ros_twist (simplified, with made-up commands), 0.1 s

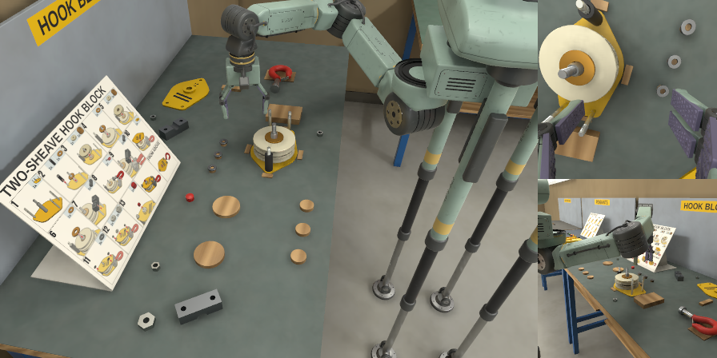R 660 -24 969, -1 0 -100, 96 27 -1, 96. Base. Camera 421 901 1603, 13 -72 -68, -98 -18 0

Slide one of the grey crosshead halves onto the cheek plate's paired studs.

twist: {linear: {x: 0.213, y: -0.030, z: -0.034}, angular: {x: 0.06, y: 0.03, z: 0.72}}
gripper: {position: 0.104}
cmd_vel: {linear: {x: 0.000, y: 0.000}, angular: {z: 0.00}}
